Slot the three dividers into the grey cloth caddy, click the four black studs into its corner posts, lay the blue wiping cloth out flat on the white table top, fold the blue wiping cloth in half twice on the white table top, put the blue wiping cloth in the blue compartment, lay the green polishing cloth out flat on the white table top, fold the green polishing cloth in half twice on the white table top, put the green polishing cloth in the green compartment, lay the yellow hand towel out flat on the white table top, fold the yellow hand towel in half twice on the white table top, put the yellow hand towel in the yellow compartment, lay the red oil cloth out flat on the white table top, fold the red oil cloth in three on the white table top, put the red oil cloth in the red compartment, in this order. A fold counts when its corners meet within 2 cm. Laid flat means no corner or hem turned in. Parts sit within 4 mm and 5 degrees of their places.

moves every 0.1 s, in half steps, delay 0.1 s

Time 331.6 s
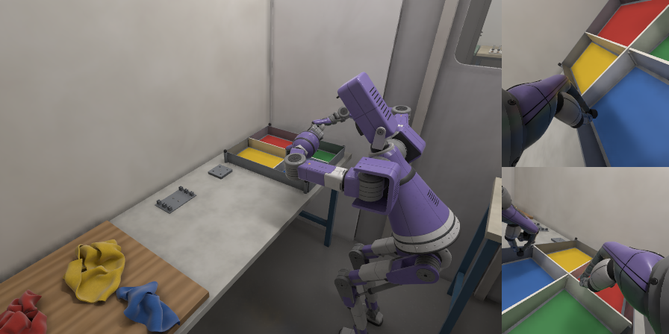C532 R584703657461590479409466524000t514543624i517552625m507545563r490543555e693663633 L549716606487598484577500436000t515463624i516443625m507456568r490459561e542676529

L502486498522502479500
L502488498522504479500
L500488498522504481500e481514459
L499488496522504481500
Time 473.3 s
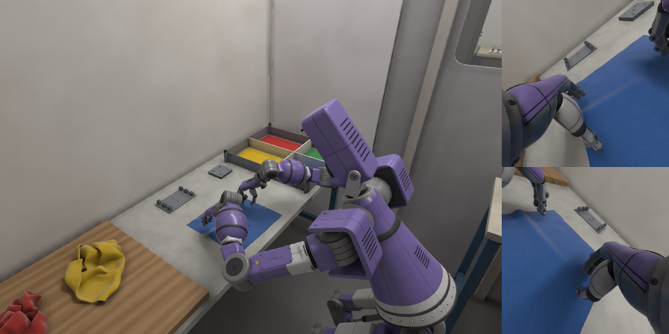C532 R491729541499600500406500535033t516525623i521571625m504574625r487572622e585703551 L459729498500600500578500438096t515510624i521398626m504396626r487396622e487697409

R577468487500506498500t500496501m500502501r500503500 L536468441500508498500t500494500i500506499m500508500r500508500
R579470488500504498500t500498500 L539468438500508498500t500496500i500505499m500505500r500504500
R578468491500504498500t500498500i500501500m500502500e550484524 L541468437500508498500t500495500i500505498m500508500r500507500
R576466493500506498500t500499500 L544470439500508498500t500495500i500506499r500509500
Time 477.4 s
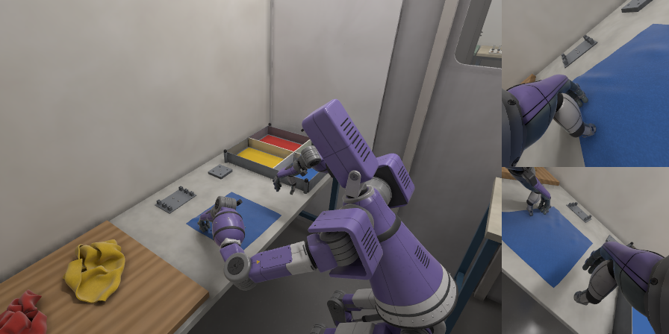C532 R533711536500600500410500544050t515514624i521579625m504579625r487579622e612696561 L453738502500600500579500438048t515484624i521420625m504421624r488422622e489700413

hold
Lt501505500m500499501
Lt501504500
Li499500500m500500501
R493504497 L500502498t500501500i499502500m500499501r500501500
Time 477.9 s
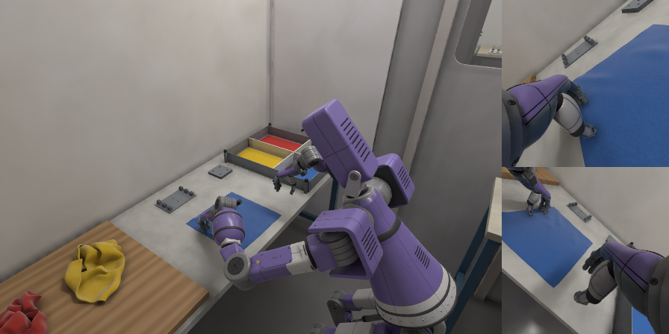C532 R533711536500600500410500544050t515514624i521579625m504579625r487579622e612696561 L452738502500600500579500438051t515487625i521422626m504419625r488421622e489700413

R489508496 L500494498t500494500i500504500m500501500r500505500
R483512496 L500482498t501487499i500507499m500503499
R476514495 L498472498t501485498i500507499m500505499
R474512495 L500470500t500503500i500496500m500502500r500496500e492480500
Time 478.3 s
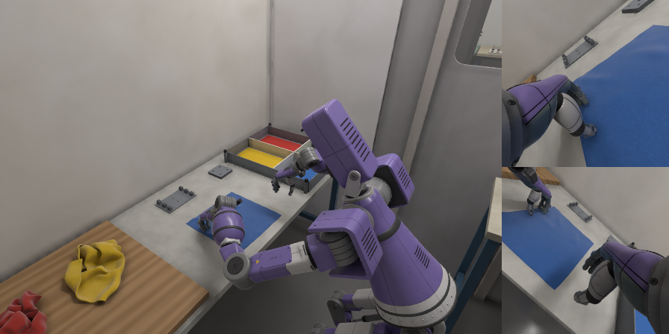C532 R531712536500600500410500544050t515514624i521579625m504579625r487579622e610697561 L452736501500600500579500438044t515482624i521426625m504420625r488425622e488699413

R474512495 L502468498
R476510495500502502500 L511474487t499509501
R478510495 L523476474500502500500m500499500
R481510496500502500500 L536478459500506500500i500499500
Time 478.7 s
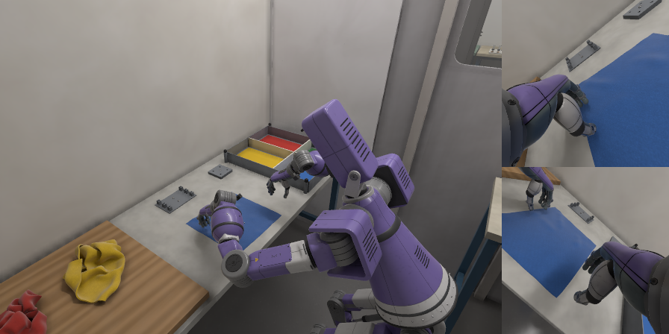C532 R525715535500600500410500544050t515514624i521579625m504579625r487579622e606699559 L453729500500600500579500438046t515484624i521423625m504422625r488422622e487696412

R483508498500504500500 L544478449500506500500t500501500i500499500r500499500
R483508498 L549478444500506498500
R483508498500504500500 L552478441500506498500
R483506498 L550478442500508498500
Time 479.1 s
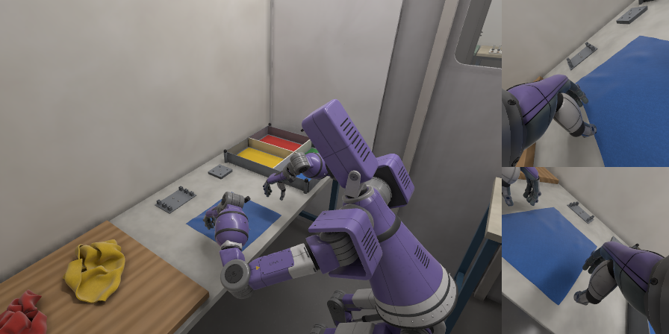C532 R521717534500600500411500546050t515514624i521579625m504579625r487579622e602701558 L463724490499600500576500435048t515485624i521422625m504421625r488421622e487695401

R485504497500502500500 L547480444500508498500i500499500m500499500
R489504496500502500500 L539482456e506480454
R491504498 L530486469498504498500
L515492484
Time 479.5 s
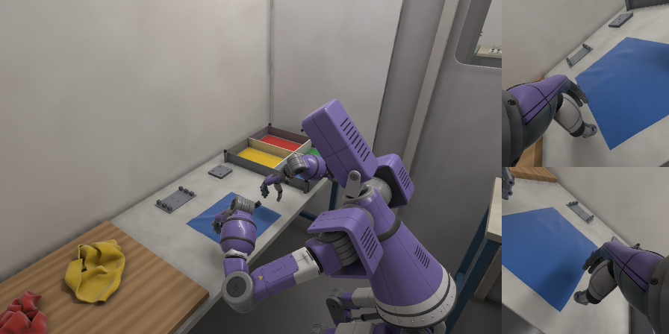C532 R518718533500600500412500548050t515514624i521579625m504579625r487579622e599701557 L473720478500600500573501432049t515485624i521421625m504421625r488421622e489692388

hold
hold
hold
B496500499
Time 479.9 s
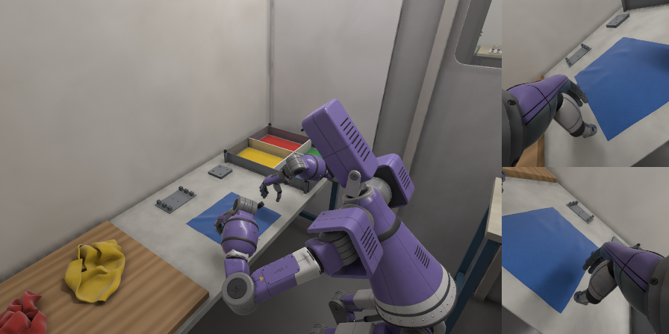C532 R518718533500600500412500548050t515514624i521579625m504579625r487579622e598702557 L475719476500600499572499431050t515485624i521421625m504420625r488421622e489691387

B484501498
B471501497
B466500496
B473500496
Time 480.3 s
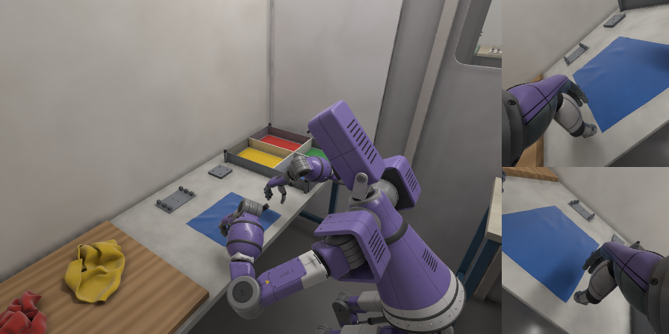C532 R525718529500600500413501549050t515514624i521579625m504579625r487579622e604702553 L481719472500600499572499430050t515485624i521421625m504420625r488421622e494691383

B488500498
hold
hold
hold
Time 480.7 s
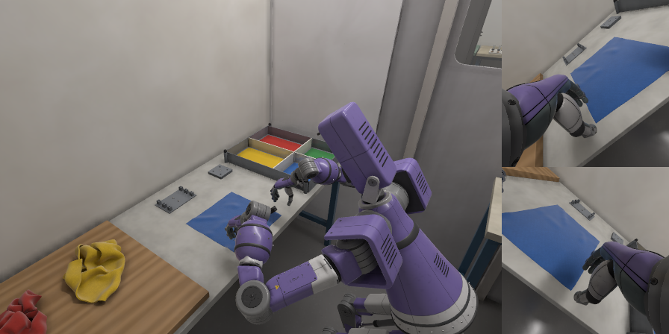C532 R529718526500600500413500549050t515514624i521579625m504579625r487579622e611702548 L485719470500600499571499430050t515485624i521421625m504420625r488421622e499691380

hold
hold
hold
R499516496500500498500t500501500r500499500 L498516502t500499500r500501500
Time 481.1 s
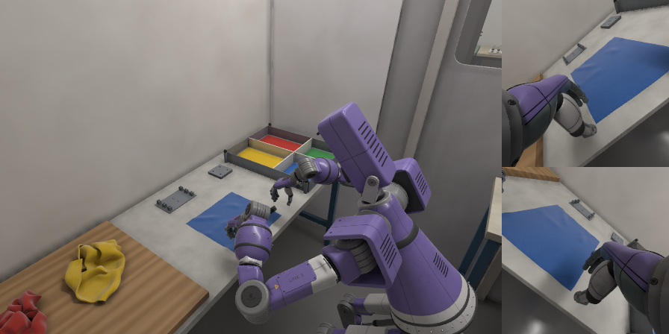C532 R529718526500600500413500549050t515514624i521579625m504579625r487579622e610702549 L486719470500600499571499430050t515485624i521421625m504420625r488421622e499691380

R500536490t501507499i500497500m500498500r500496500 L499534504498498498500t500493500i500504500m500502500r500504500
R497556484497500497500t500503500i500498500r500498500 L498554509497498497500t500498500i500502500r500502500
R494566481497500495500t500504500m500499500r500497500 L498564511497498495500t500497500i500504500m500505500r500503500
R495556487t500511499i500494500m500496500 L500554508t500493499i500504500m500503500
